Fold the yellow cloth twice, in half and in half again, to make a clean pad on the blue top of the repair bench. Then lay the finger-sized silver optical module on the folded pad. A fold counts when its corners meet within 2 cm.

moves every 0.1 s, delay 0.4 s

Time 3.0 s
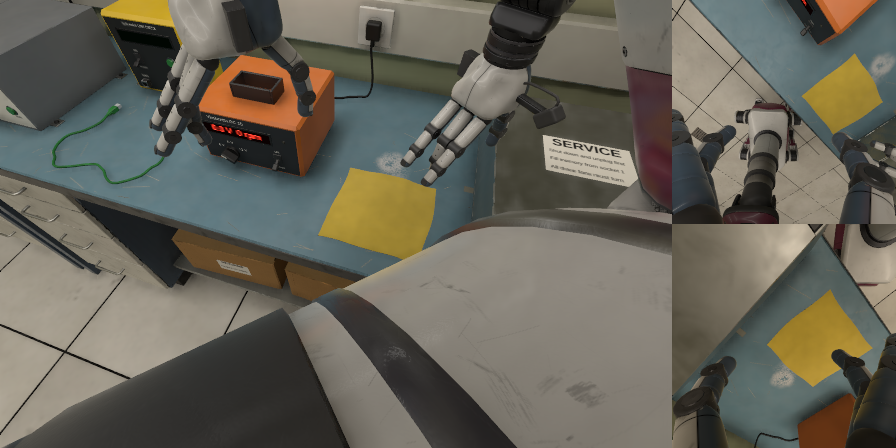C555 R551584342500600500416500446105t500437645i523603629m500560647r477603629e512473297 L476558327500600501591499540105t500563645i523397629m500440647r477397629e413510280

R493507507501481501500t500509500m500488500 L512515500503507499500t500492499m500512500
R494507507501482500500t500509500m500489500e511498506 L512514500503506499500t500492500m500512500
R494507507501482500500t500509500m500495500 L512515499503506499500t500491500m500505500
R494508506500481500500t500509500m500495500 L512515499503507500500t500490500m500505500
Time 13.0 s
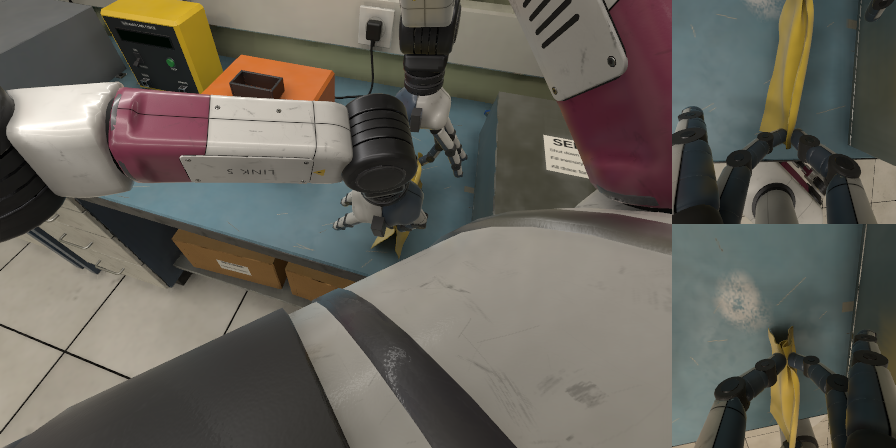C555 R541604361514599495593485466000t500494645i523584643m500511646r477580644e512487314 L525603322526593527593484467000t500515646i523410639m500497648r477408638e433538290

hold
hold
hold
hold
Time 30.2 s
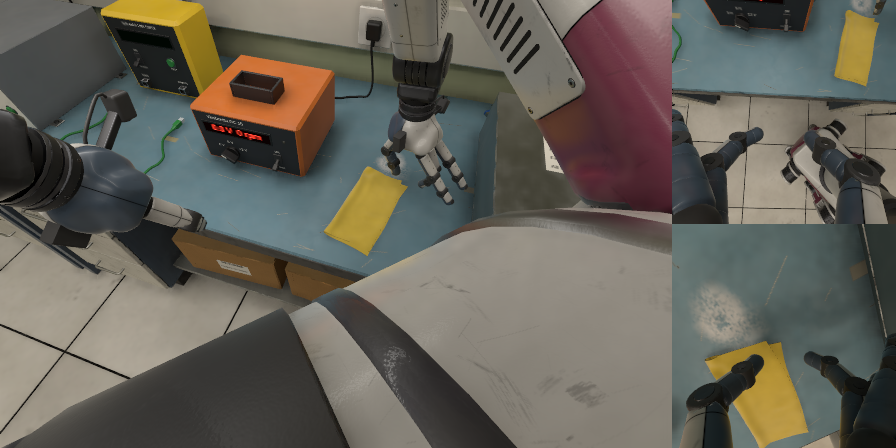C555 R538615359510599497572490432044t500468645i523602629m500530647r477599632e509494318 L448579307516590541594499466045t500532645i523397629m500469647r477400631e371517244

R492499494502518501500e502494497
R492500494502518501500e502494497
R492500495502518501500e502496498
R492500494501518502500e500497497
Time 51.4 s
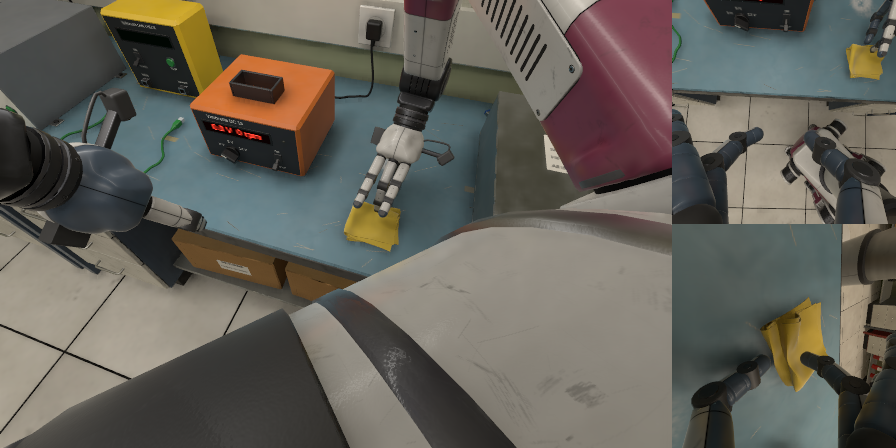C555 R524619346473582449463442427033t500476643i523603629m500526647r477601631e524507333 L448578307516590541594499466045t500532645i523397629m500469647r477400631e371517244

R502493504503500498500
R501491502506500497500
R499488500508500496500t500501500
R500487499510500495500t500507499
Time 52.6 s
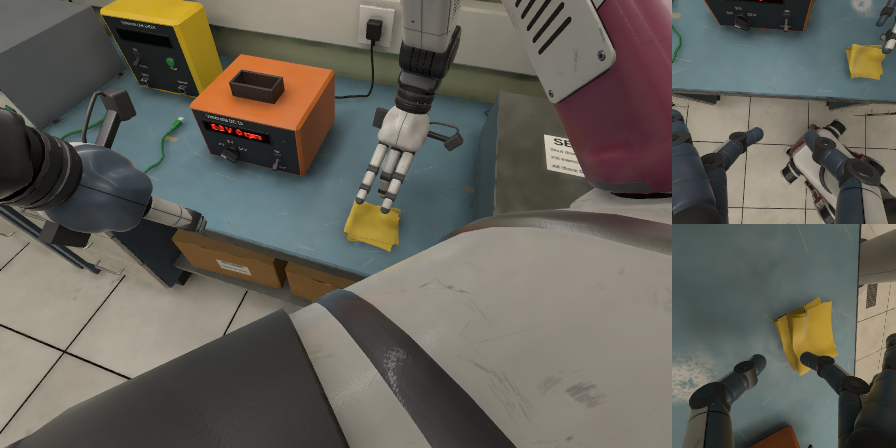C555 R526611349486595473456470415037t500471645i523603629m500526647r477601631e516492320 L448578307516590540594499466045t500532645i523397629m500469647r477400631e371517244

R502499488507500496500
R502499491505500497500
R501500495
R500500498501500499500
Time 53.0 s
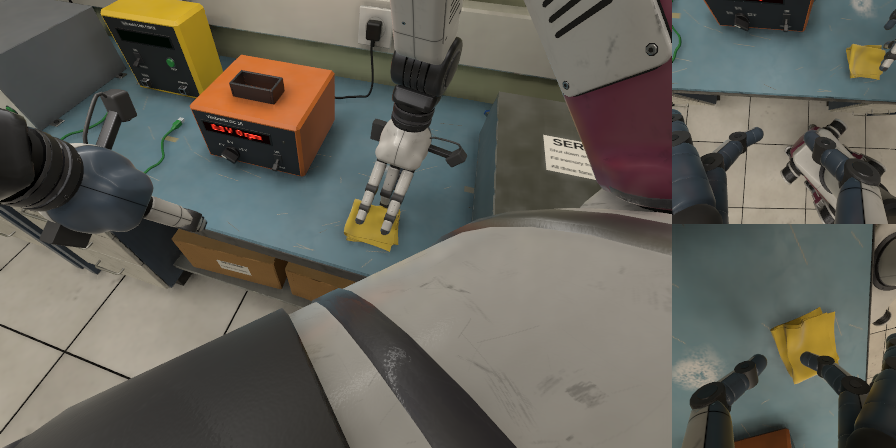C555 R527610343496600493454492411036t500472645i523603629m500526647r477601631e511484310 L448579307516590540594499466045t500532645i523397629m500469647r477400631e371517244

hold
hold
R501505496499495500500r500502498
R501509493499491500500t500504499i500499501m500495499r500501499
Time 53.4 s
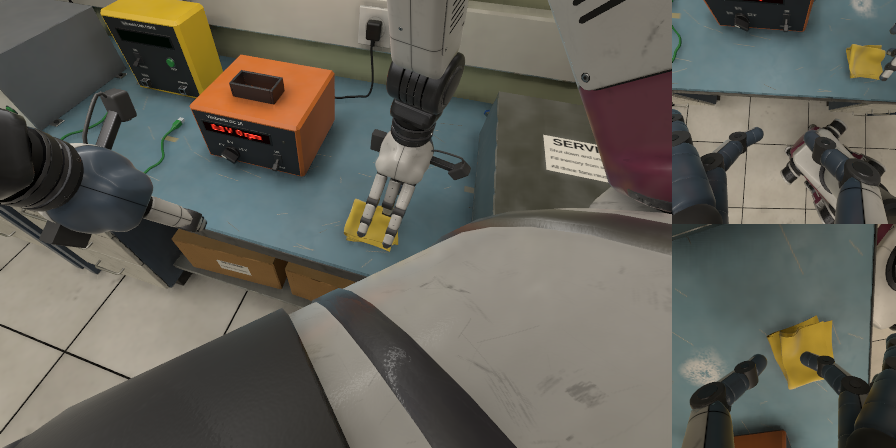C555 R527610340500600501454501411036t500472645i523603629m500526647r477601631e511480307 L448579307516590541594499466045t500532645i523397629m500469647r477400631e371517244

R501512492500490500500t500503500i500500501m500498500
R501513493500491500500t500503499i500499501m500495499
R501515496500494500500t500501500i500501500m500501500r500502498
R500516498r500503497
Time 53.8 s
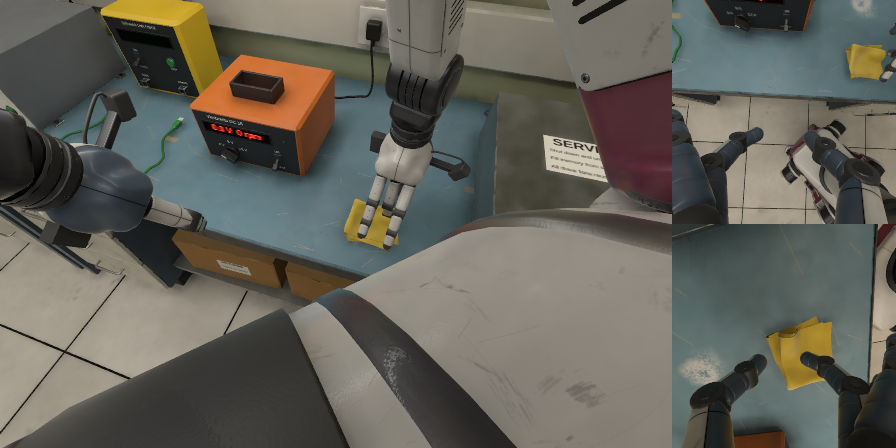C555 R527610339501600501457501410036t500472645i523603629m500526647r477601631e511481307 L448579307516590541594499466045t500532645i523397629m500469647r477400631e371517244

R500514500m500502501
R500511500i500501499
hold
R500502500
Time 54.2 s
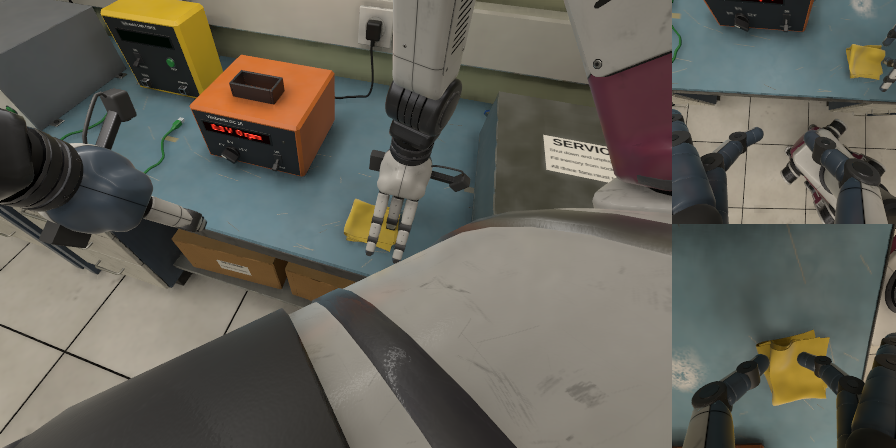C555 R528616336501600501468501405030t500475644i523601631m500522646r477600631e517482313 L448578307516590541594499466045t500532645i523397629m500469647r477400631e371517244

hold
hold
hold
hold
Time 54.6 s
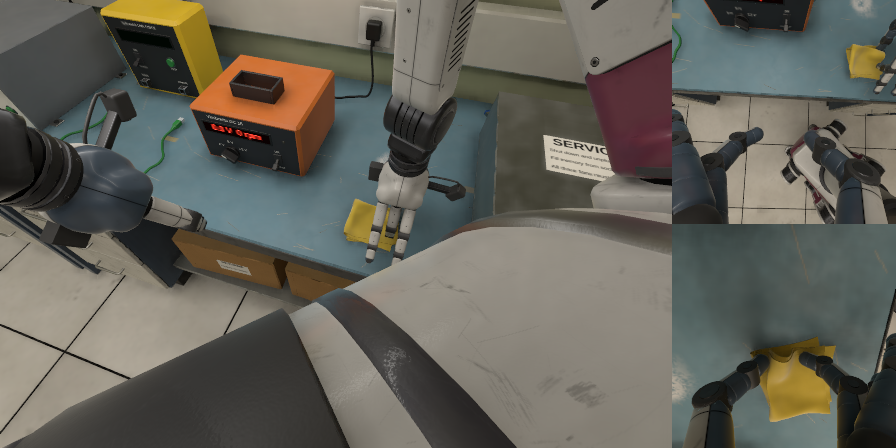C555 R528621336501600501469501405032t500475644i523603629m500524647r477600631e521485318 L448579307516590541594499466045t500532645i523397629m500469647r477400631e371517244

R500501500
hold
hold
hold
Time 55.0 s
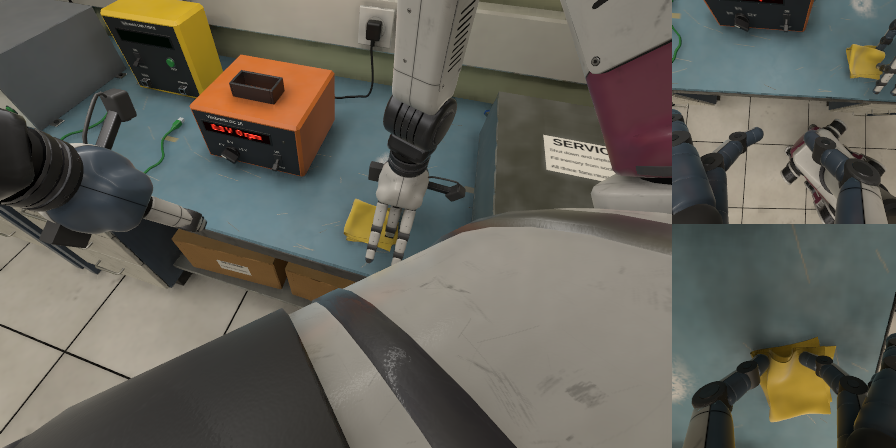C555 R528621336501600501468501405032t500475644i523603629m500524647r477600631e521485318 L448579307516590541594499466045t500532645i523397629m500469647r477400631e371517244

R500501500499500501500t500500501
R500502500498500501500
R500502500498500501500
R500501500
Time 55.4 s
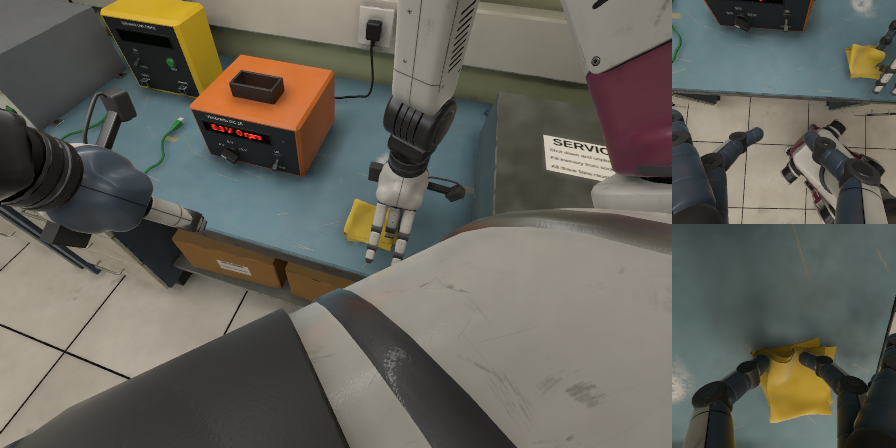C555 R528621336501600501468501405032t500475644i523603629m500524647r477600631e521485318 L448579307516590541594499466045t500532645i523397629m500469647r477400631e371517244

R500501500499500500500
hold
hold
Rt500505500m500495500r500502498
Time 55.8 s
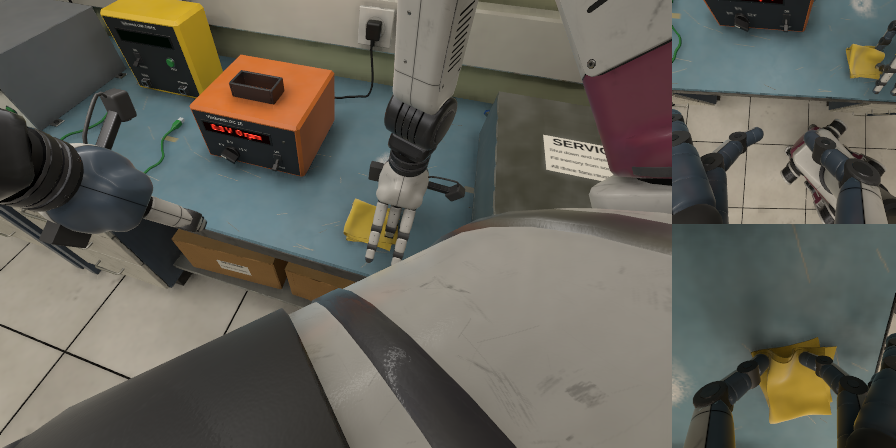C555 R528621336499600499469499405032t500474645i523603629m500524647r477600631e521486318 L448579307516590541594499466045t500532645i523397629m500469647r477400631e371517244

Rt500506500
Rm500494500
Rt500502499m500497499
Rt500505498i500497502m500492497r500502498
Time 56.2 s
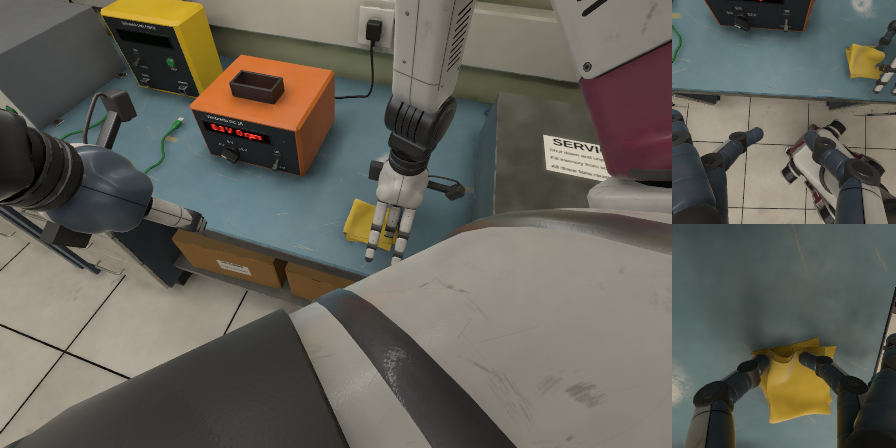C555 R528621336500600499468499405032t500475645i523603629m500524647r477600631e520486318 L448579307516590541594499466045t500532645i523397629m500469647r477400631e371517244

Rt500509497i500494505m500487495r500498501
Ri500494505m500488496r500495504
R501498500i500494505r500494505
R501496500t500504499i500494505m500496499r500496503
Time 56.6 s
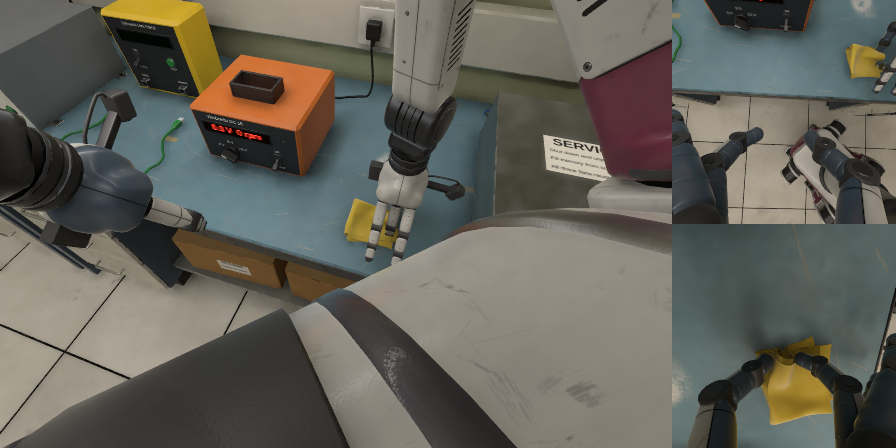C555 R528621336500600499468499405022t500479645i523603629m500519647r477599632e520486318 L448579307516590541594499466045t500532645i523397629m500469647r477400631e371517244

R500496500t500502500i500493505m500500501r500497502
Rt500500501i500493504m500502502r500499500
R500500500t500499501i500495503m500503502r500501499
hold
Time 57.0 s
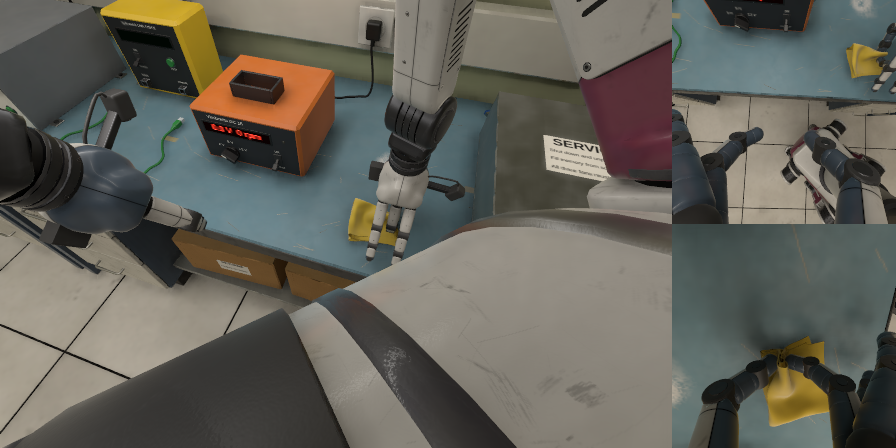C555 R528621336499600498468498405004t500486643i523597634m500508643r477593637e520486318 L448579307516590541594499466045t500532645i523397629m500469647r477400631e371517244

Rt500499501i500502499m500502501r500501499
Ri500505497r500502498
Rt500499501i500506496m500502501r500504497
R501500502i500506495r500505496
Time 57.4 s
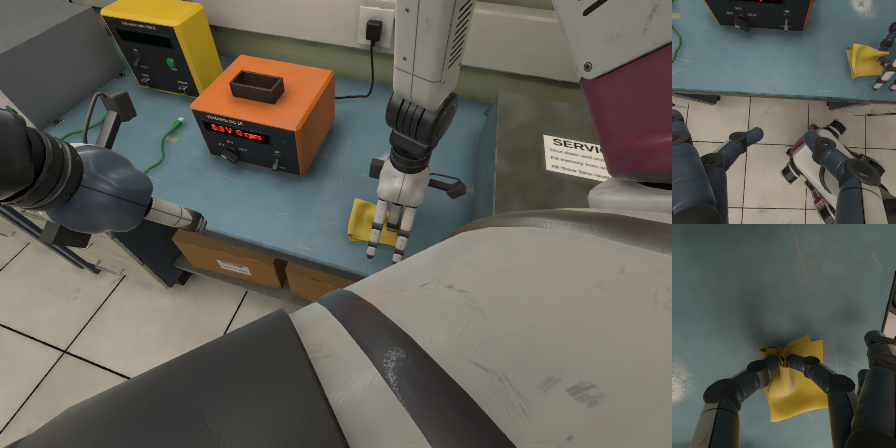C555 R528620336499600498469498405006t500486643i523589639m500510645r477590639e519485317 L448579307516590541594499466045t500532645i523397629m500469647r477400631e371517244

R502500504i500505496r500505496
Ri500505496r500504497
Rr500504497
Ri500503498
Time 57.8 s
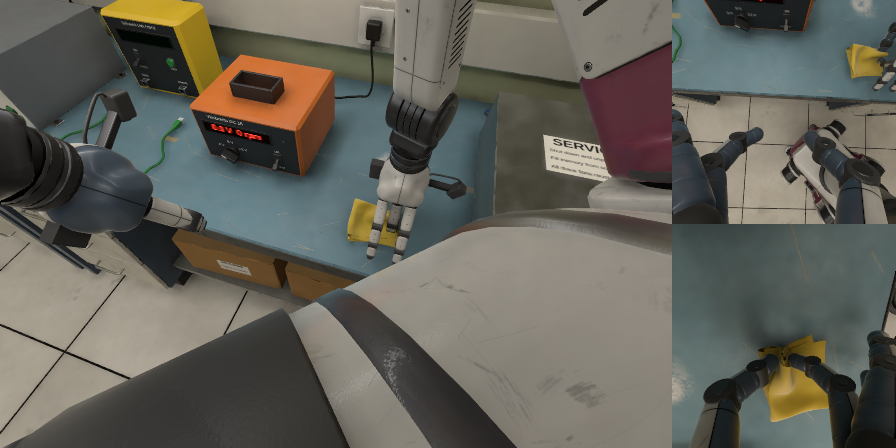C555 R528620336499600498469498405009t500485644i523592637m500512646r477592637e519485317 L448579307516590541594499466045t500532645i523397629m500469647r477400631e371517244

hold
R500500501r500501499
R501500502t500497500i500501499m500504500r500502499
R501499504t500490501i500502498m500510501r500503498
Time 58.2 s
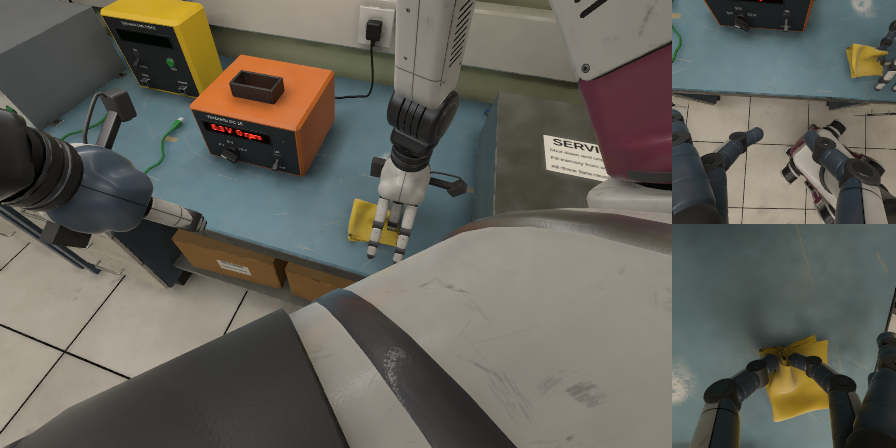C555 R528620337499600498469498405010t500485645i523598633m500513646r477598633e519486317 L448579307516590541594499466045t500532645i523397629m500469647r477400631e371517244

R502498506t500486500i500503498m500514500r500503498
R502498507m500512500
R503497509
R504497511
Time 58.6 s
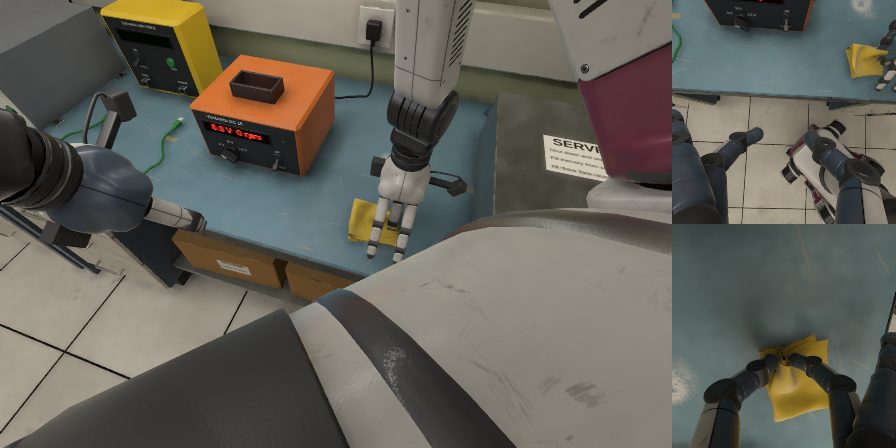C555 R529620337500600498469498405011t500485645i523600632m500513646r477600631e519486317 L448579307516590541594499466045t500532645i523397629m500469647r477400631e371517244

R503496512
R504496512
R504496512
R504496512
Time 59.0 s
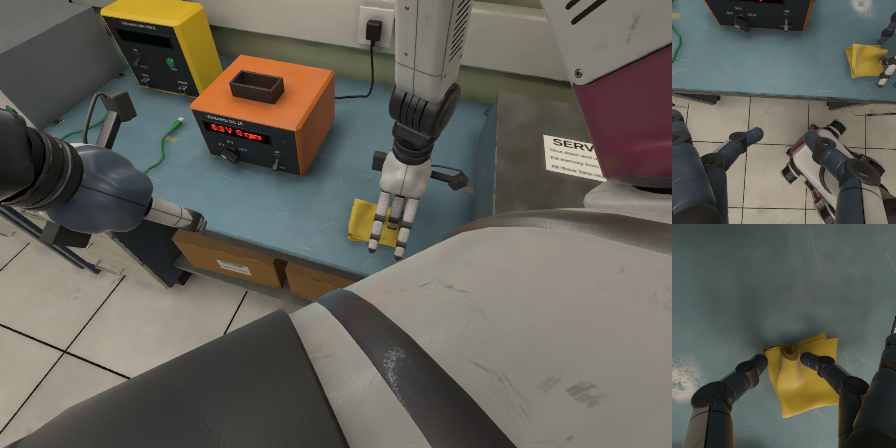C555 R530619340500600498468498405037t500472645i523603629m500527646r477602630e517486317 L448579307516590541594499466045t500532645i523397629m500469647r477400631e371517244

R503496513
R504495512
R504490512
R504484513
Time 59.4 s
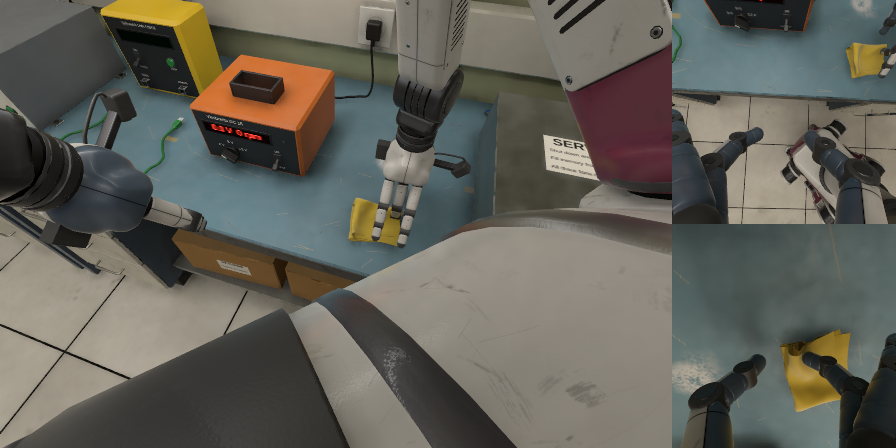C555 R531618345499600498468498405039t500471645i523603629m500528646r477602630e516487317 L448579307516590541594499466045t500532645i523397629m500469647r477400631e371517244

R504476516
R505471518
R506469519e501490491
R506472518e503492494
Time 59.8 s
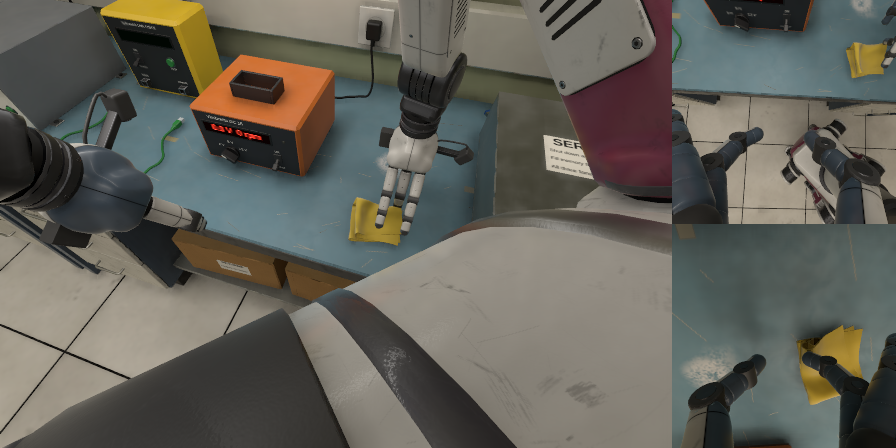C555 R533615350499600498468498405040t500471645i523603629m500528646r477602630e515488316 L448579307516590541594499466045t500532645i523397629m500469647r477400631e371517244

R504483512e501496497
hold
hold
hold
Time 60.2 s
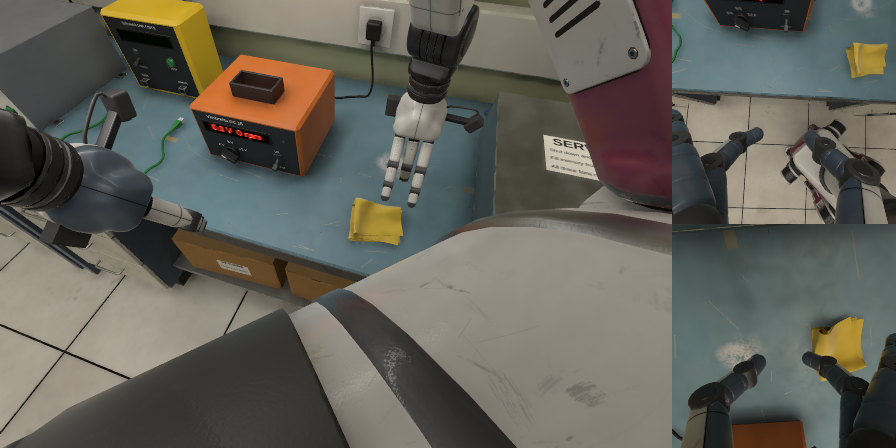C555 R535603358500600498469498405040t500471645i523603629m500528646r477602630e513484312 L448579307516590541594499466045t500532645i523397629m500469647r477400631e371517244

R500501499498500501500
R500503498495500502500
R499505497491500503500
R498508494488500504500
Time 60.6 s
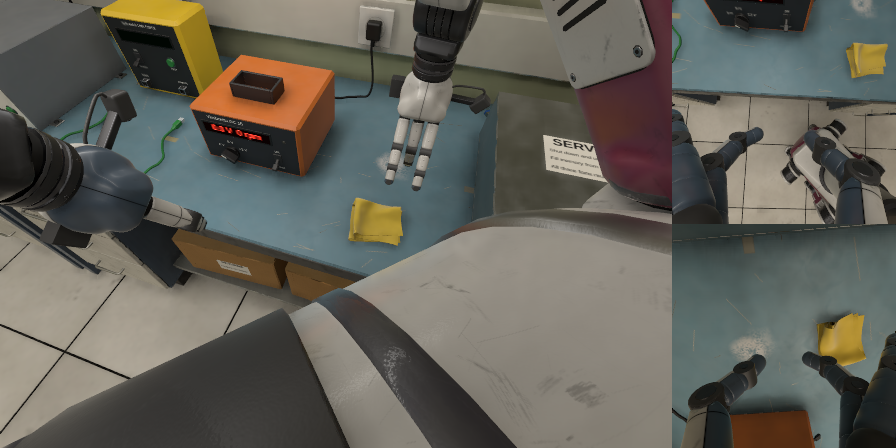C555 R536599361500600498469498405040t500471645i523603629m500528646r477602630e514483312 L448579307516590541594499466045t500532645i523397629m500469647r477400631e371517244

R496512487486499504500
R494517481485500505500
R492521475485500505500
R491522472487500504500
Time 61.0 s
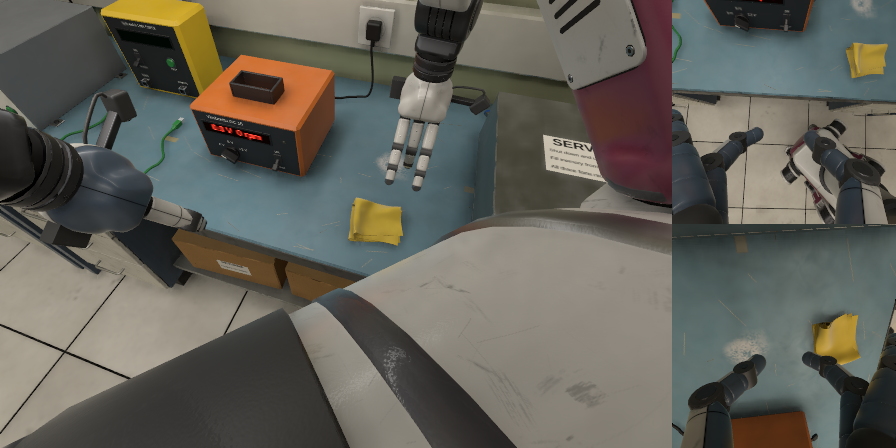C555 R536600360497600491469490406040t500471645i523603629m500528646r477602630e515485314 L448579307516590541594499466045t500532645i523397629m500469647r477400631e371517244

R492519474491500503500
R493515478495500502500
R494509481
R495504482
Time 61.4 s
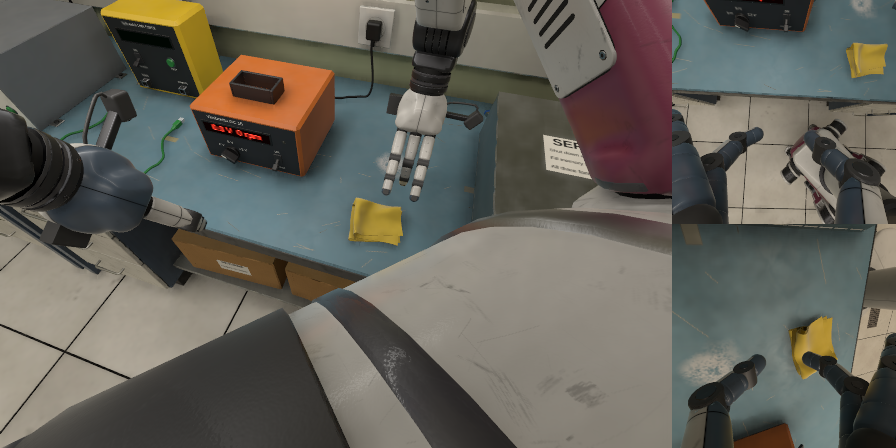C555 R533607352490595470470469410040t500471645i523603629m500528646r477602630e517492321 L448579307516590541594499466045t500532645i523397629m500469647r477400631e371517244

R495500485
R496500486
R496500487
R496501487
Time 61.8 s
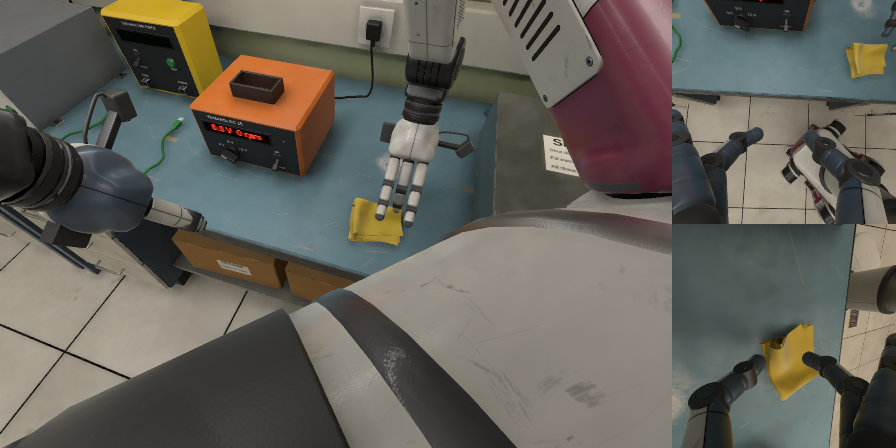C555 R530613342487592462472460413040t500471645i523603629m500528646r477602630e516495323 L448579307516590541594499466045t500532645i523397629m500469647r477400631e371517244

R496502487
R497504487e501498499
R497505489
R497505490
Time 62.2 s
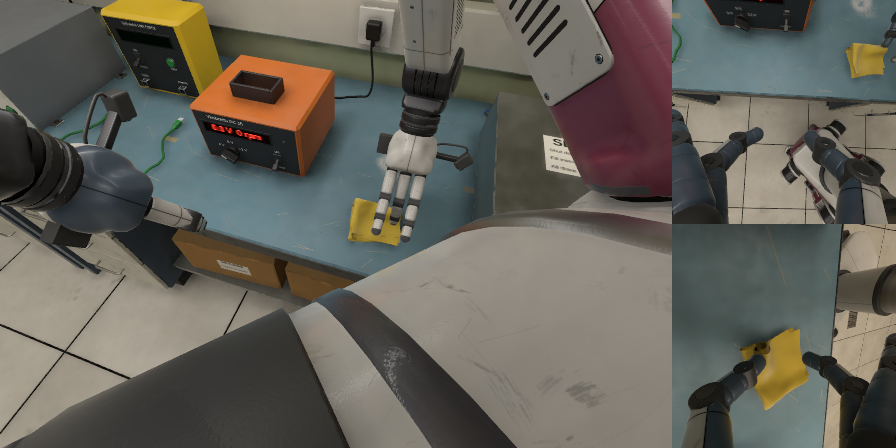C555 R528614335487592462472460413040t500471645i523603629m500528646r477602630e515493320 L448579307516590541594499466045t500532645i523397629m500469647r477400631e371517244

R497504489
R497503489
R497502489
R497501489
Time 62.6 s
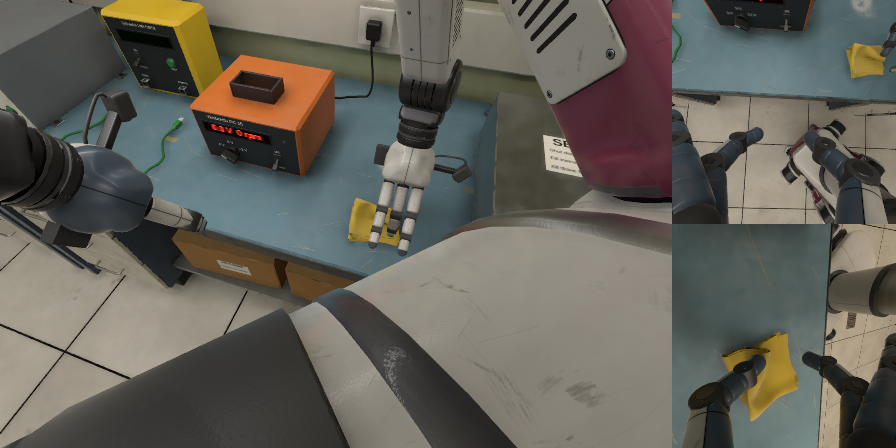C555 R527615330487592462472460413040t500471645i523603629m500528646r477602630e514492320 L448579307516590541594499466045t500532645i523397629m500469647r477400631e371517244

R497500490
R497499490
R498496491
R498493493
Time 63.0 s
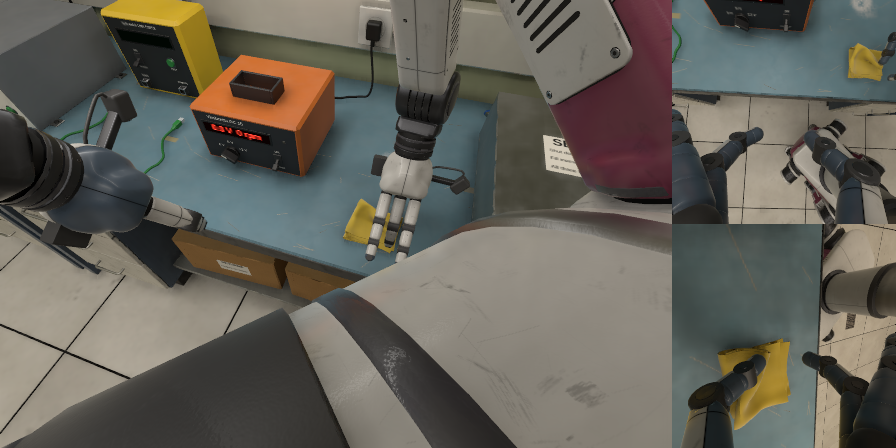C555 R525617325487592462472460413040t500471645i523603629m500528646r477602630e514491319 L448579307516590541594499466045t500532645i523397629m500469647r477400631e371517244

R499487498
R500483502
R501488502
hold
